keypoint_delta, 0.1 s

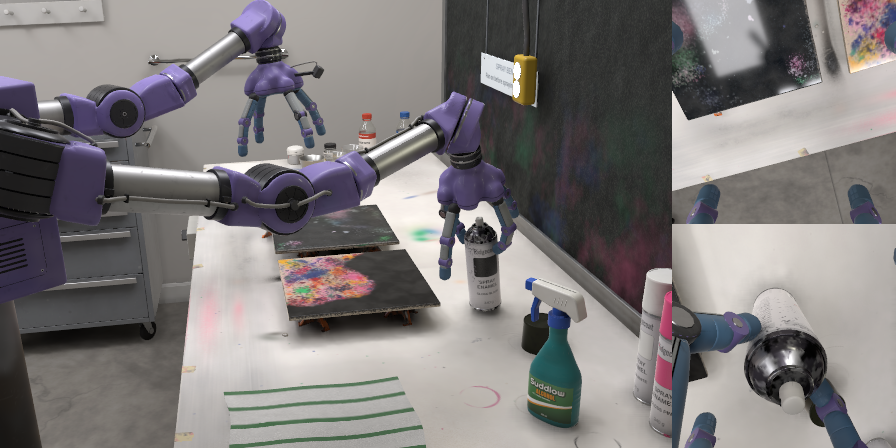R 270 532 1396, 21 96 20, 69 0 -73, 59, tips 0 -39 178, 116 0 177, -1 39 178, -116 0 177. L -139 387 1733, 12 99 -5, 59 -11 -80, 195, tips 0 110 179, 110 0 179, 0 -110 179, -110 0 179. Camera 692, -1 33 94, 100 3 0

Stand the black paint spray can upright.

R500499500510499490490499511t500515494i500500500m501479491r500500500 L500500500m500500500
